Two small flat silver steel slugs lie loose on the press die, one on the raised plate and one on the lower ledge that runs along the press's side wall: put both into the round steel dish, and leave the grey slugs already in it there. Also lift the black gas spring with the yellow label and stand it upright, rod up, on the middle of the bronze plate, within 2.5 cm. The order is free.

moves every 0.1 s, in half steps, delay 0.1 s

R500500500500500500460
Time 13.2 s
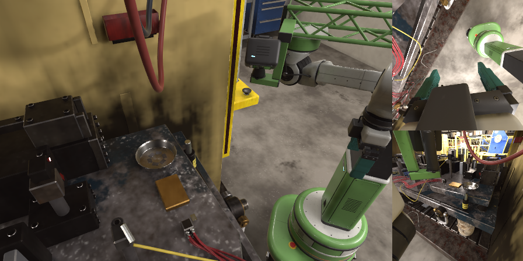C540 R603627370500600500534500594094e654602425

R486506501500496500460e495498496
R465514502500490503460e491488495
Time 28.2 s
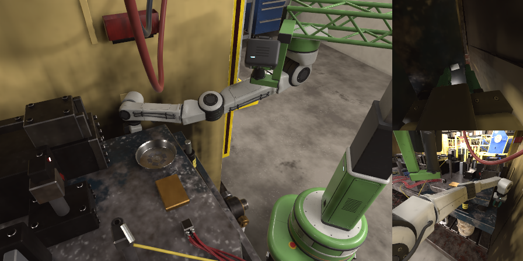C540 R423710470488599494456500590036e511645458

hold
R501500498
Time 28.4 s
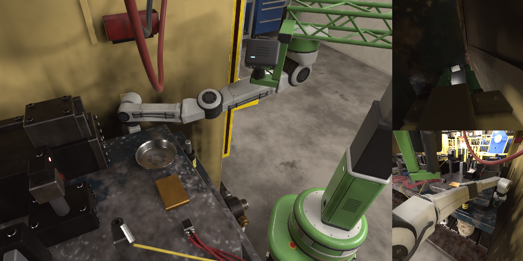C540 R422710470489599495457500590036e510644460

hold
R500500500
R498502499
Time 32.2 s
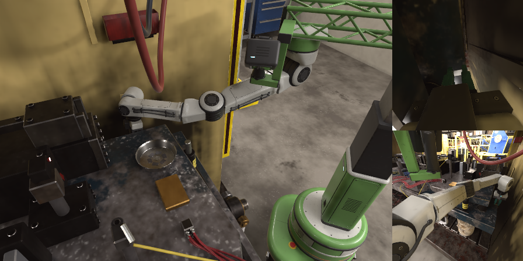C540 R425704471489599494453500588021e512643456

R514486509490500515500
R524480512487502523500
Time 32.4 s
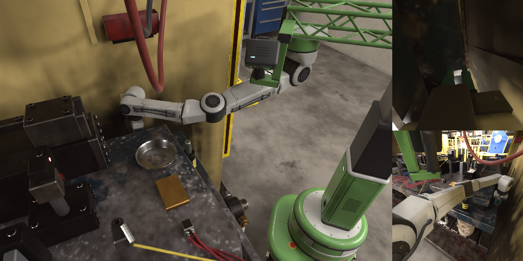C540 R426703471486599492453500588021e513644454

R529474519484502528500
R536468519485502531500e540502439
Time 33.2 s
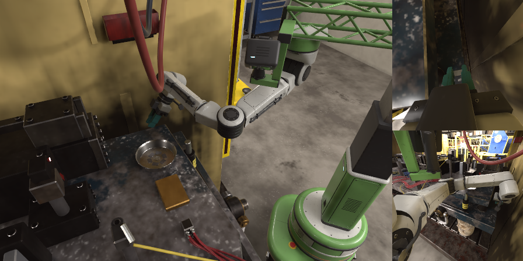C540 R444684480444578472455500589021e528643432

R567418491487504525500e534460458
R561430457490512518500e565480440
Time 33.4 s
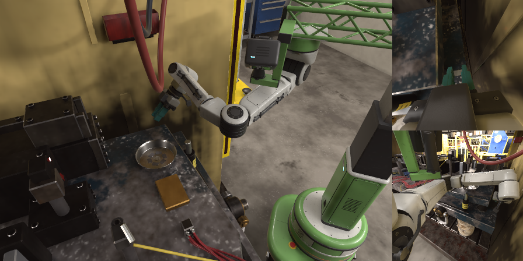C540 R451675480436570468455500590021e530639428

R552442431493518512500e593498429
R540458411498522506500e616512425
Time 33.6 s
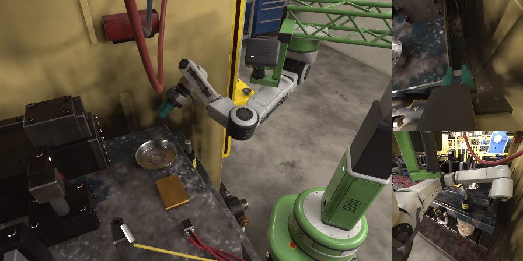C540 R457668475430565469460500592021e536636422

R533466403499524502500e628508430
R530470401500524500500e631498439
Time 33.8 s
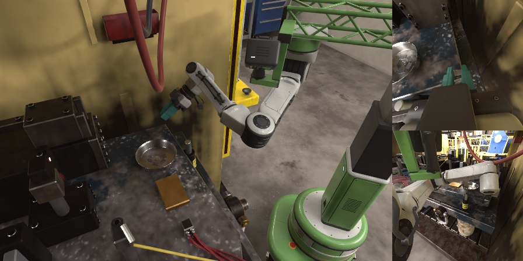C540 R461664465427563475468500595021e548638414

R530472401500524500500e628492452
R527474398501524498500e624490463
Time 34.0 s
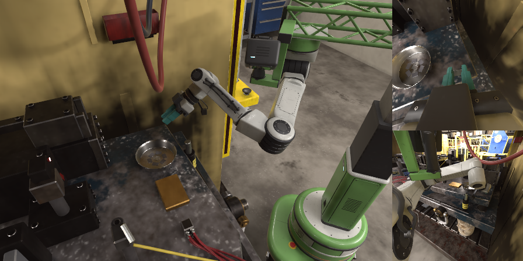C540 R465661455425563481476500597021e562637408

R523478397501524496500
R513488394502520488500
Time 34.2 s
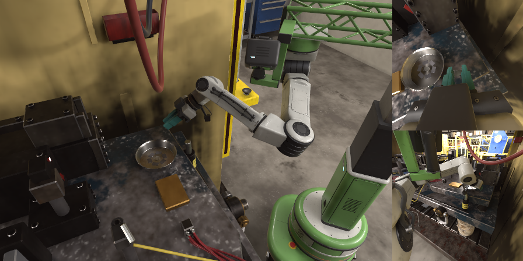C540 R467659444424564488484500599021e575636404

R500502393502516481500
R488516399503512474500
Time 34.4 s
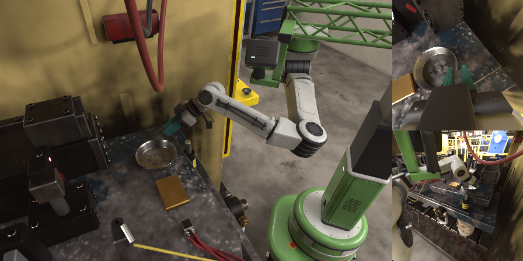C540 R468658433427568493491500600021e583635402

R480530411502508473500e476482501
R473542441500504482500
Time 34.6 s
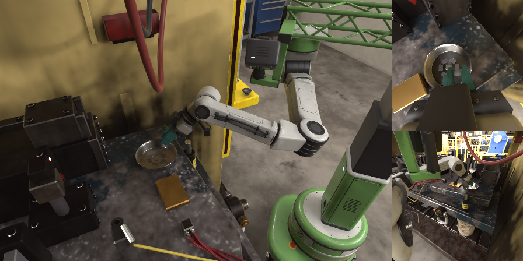C540 R466660423434575497495499600020e584634402

R472548471499500492500
R476544491
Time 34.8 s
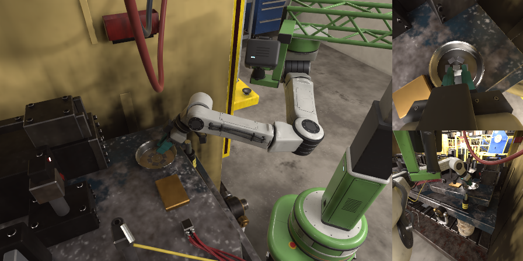C540 R464665417438578498496500600020e580633402

R484532497498500499515
R490516500
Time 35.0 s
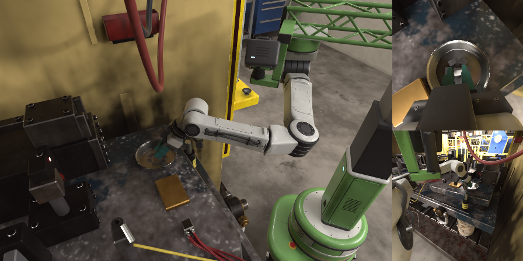C540 R461669417438579498496500600020e578636403

R496506502
hold
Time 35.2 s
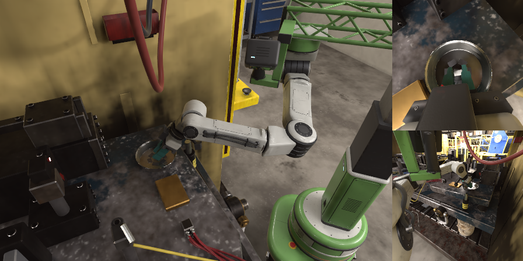C540 R460671417439579498496500600020e577637403

hold
hold
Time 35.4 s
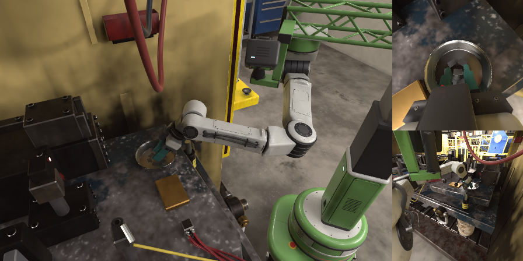C540 R460671417439579498496500600034e577637403

hold
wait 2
R513482500
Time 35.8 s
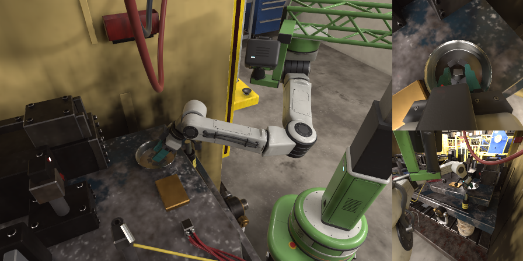C540 R460671417439579498496500600035e577637403

R527464504500498500528
R551450514501492496500e537462489
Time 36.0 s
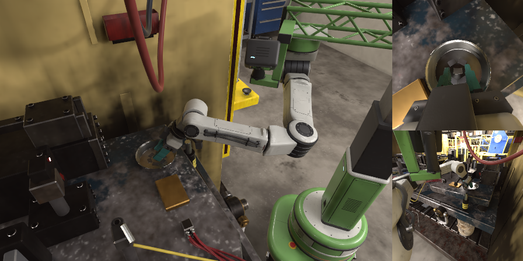C540 R462668417439579497496500600035e577636403

R569452526502486491500e543450489
R579472539503478490500
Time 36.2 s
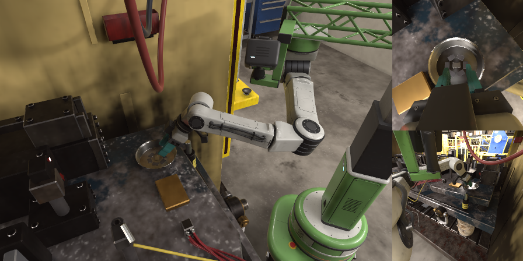C540 R468663418440580496493500600043e581633402

R579496549503472487500
R575510554503470484500
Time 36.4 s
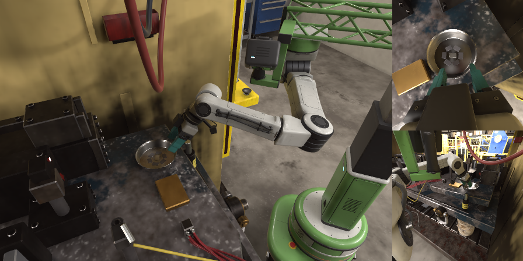C540 R476661423443582491484499599061e585628401

R572514551503470484500e501470498
R561516545504472485500e497472500
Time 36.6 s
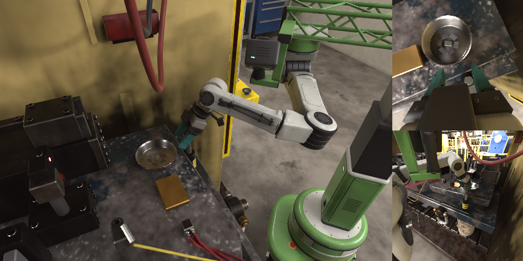C540 R484662428449585486473500596063e587625401

R550514536505476488500e497478500
R537510528502484491500
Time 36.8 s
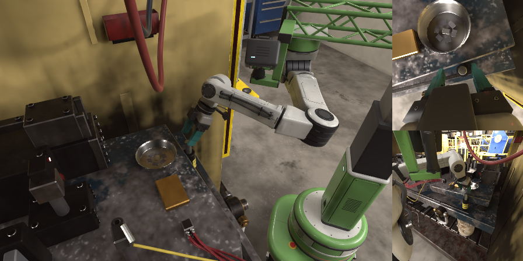C540 R490664433454587483464500593063e587623401

R525506520502490494500
R512502510
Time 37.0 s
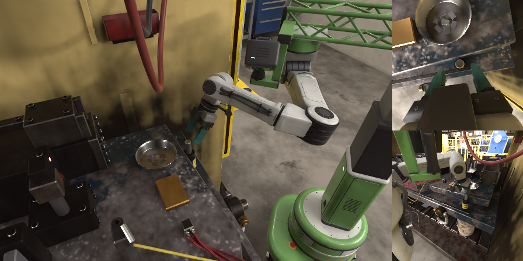C540 R493665435458589481459500591063e587621401

R505500504501498498500
hold
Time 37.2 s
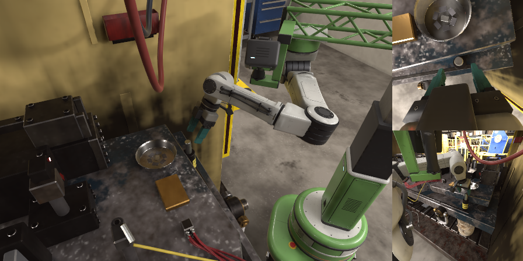C540 R494665436459589481458500591063e587621401

hold
hold
R488518498
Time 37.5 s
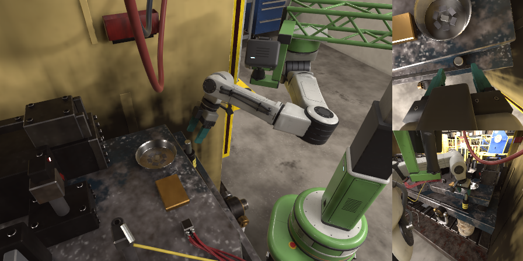C540 R495665436459589481458500591063e587621401

R476538498
R470552496
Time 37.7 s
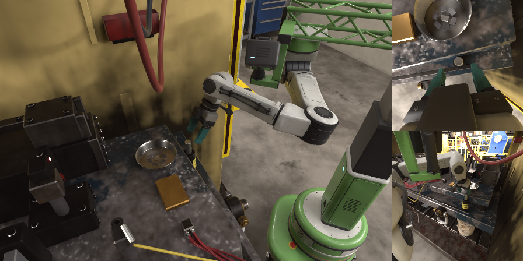C540 R494666436459589481458500591063e586621401

R472552493
R479542493
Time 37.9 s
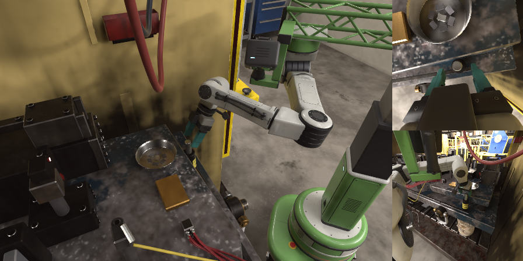C540 R490672436459589481458500591063e583625401

R487530494e493514502
R494514495
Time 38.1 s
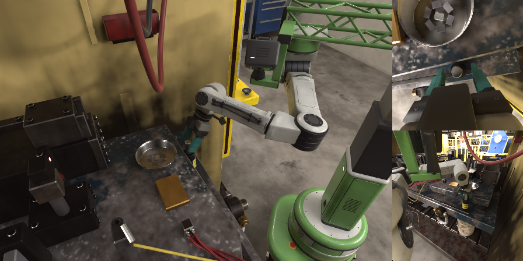C540 R488676435459589481458500591063e582628401

R498504499
hold
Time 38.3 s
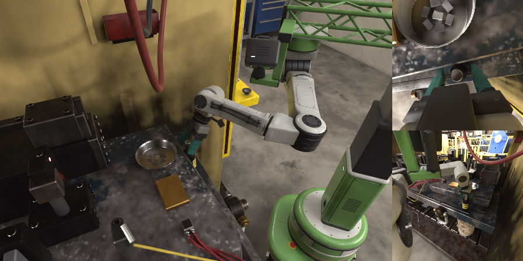C540 R487678434459589481458500591063e581629402

R502498501500500500460
R500498500500500500460
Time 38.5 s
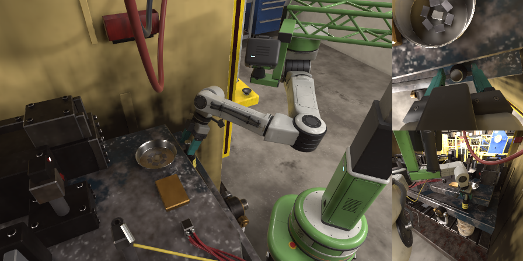C540 R487678434459589481458500591063e581629402

R500500500500500500460
hold
hold
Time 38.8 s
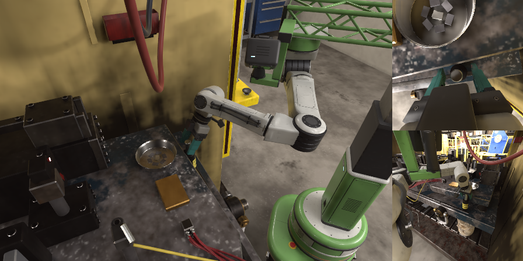C540 R487678434459589481458500591063e581629402

R500498500500500500460
R500498500500500500460
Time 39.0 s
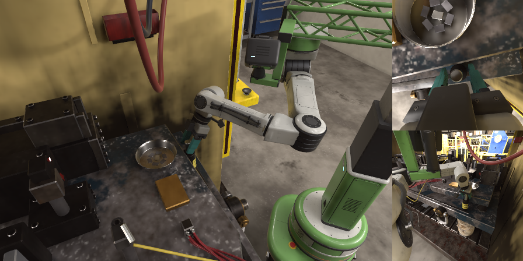C540 R487678434459589481458500591047e581629402

R500500500500500500462
hold
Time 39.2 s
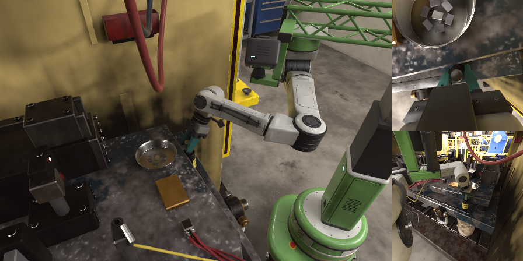C540 R487678434459589481458500591029e581629402

hold
R502498501
R503482503
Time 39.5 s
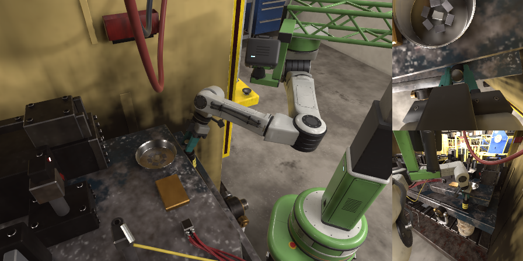C540 R487678434459589481458500591029e581629402

R507464504
R509444505
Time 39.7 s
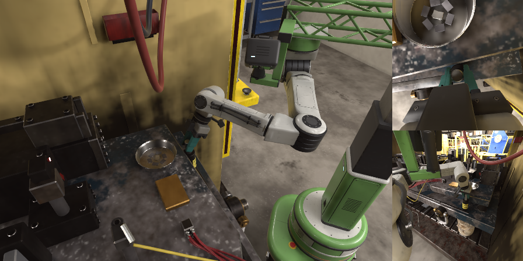C540 R487678434459589481458500591029e581629402

R513436506e504460498
R509446505e500466500
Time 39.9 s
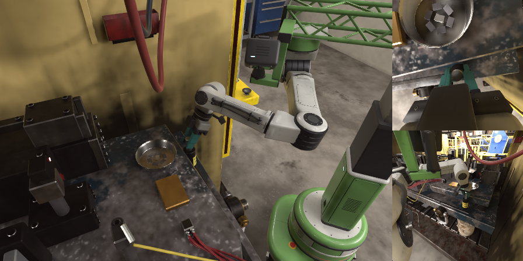C540 R488673435459589481458500591029e582626401

R507462504e503480500
Re503490500
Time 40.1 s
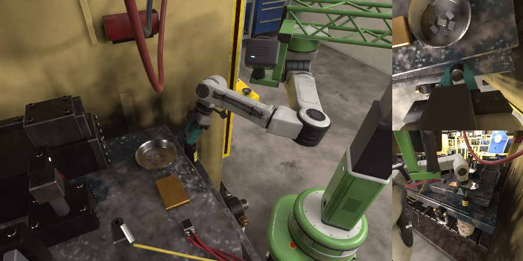C540 R489668435459589481458500591029e582623401

R503490500
hold
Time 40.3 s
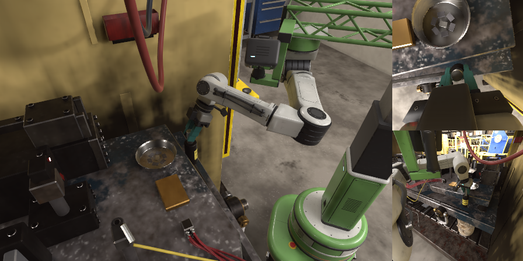C540 R490666436459589481458500591029e582622401

R502492501
hold
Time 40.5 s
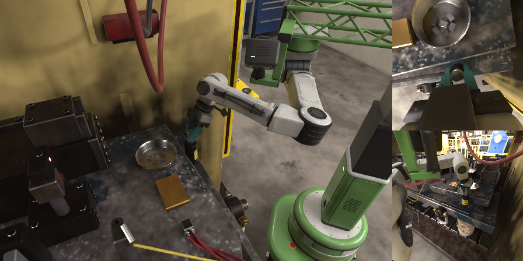C540 R490666435459589481458500591029e582622401

R509484495
R524470481
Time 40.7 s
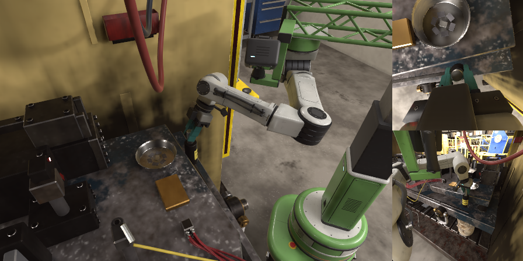C540 R490666436459589481458500591029e582622401

R539452465
R551436451e569474498
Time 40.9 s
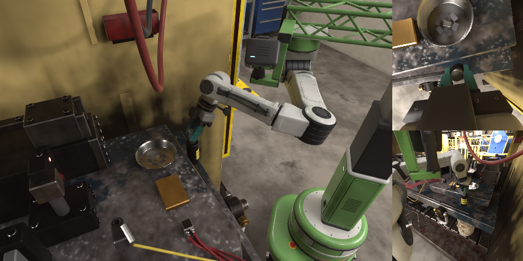C540 R493663433459589481458500591029e585621401

R555426437e580468501
R550422427e574470504
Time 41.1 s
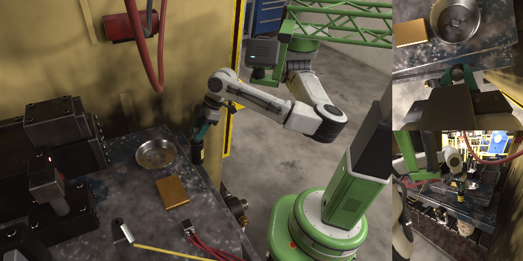C540 R498656427459589481458500591029e592619401

R541420422e562470507
R538420420e553476508
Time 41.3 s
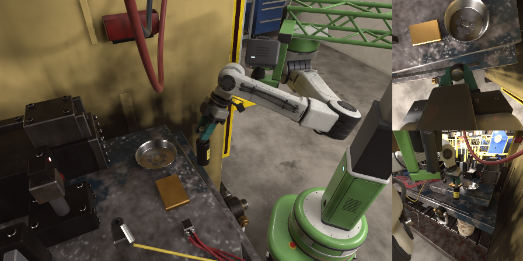C540 R503649419459589481458500591029e600616401

R522428417e533476507
R492440413e500478503
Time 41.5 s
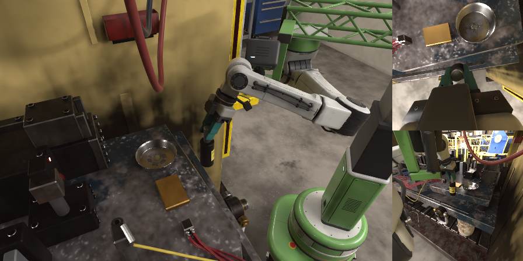C540 R506641411459589481458500591029e606613402

R455454416e463482498
R429470423e433486496
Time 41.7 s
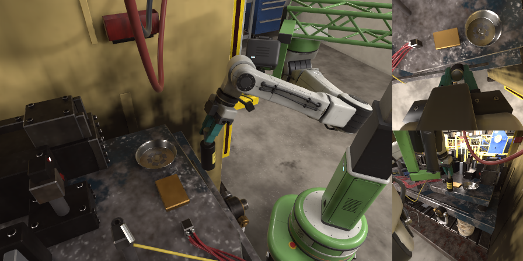C540 R504636401459590481458500591029e606611402

R415480430e416488498
R410484430e412488503
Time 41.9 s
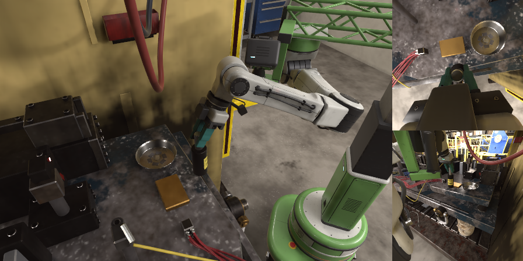C540 R496634393460590482458500591029e600610402

R419490438e418492505
R434502448e432498506
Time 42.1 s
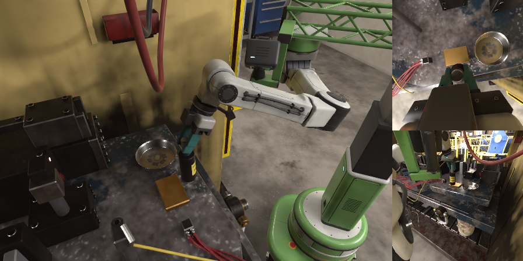C540 R487632386459590482458500591029e590609402

R456512466e455506504
R479520485e482512500
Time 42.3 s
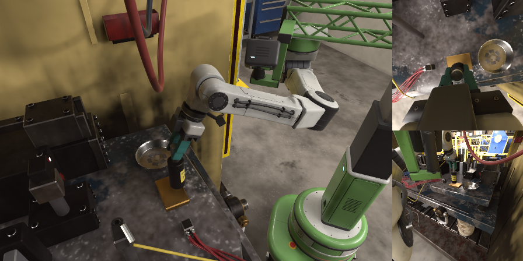C540 R481634381459590482458500591029e583609402

R494522498e497514497
R500518503e507510498
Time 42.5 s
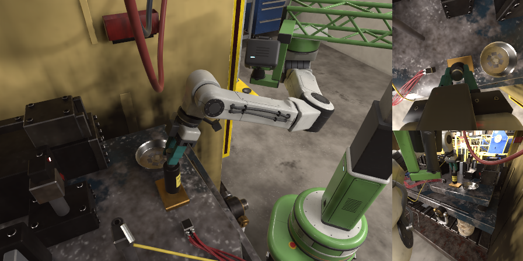C540 R479636380459589481458500591029e580610403

R500508503e506504499
Re500500500
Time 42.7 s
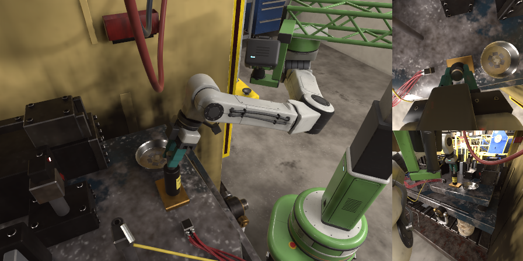C540 R479638380459589481458500591029e581611402

hold
R502500501500500500500
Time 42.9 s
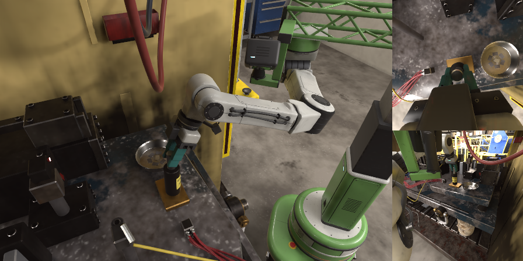C540 R479638380459589481458500591029e581611402

hold
R502494501
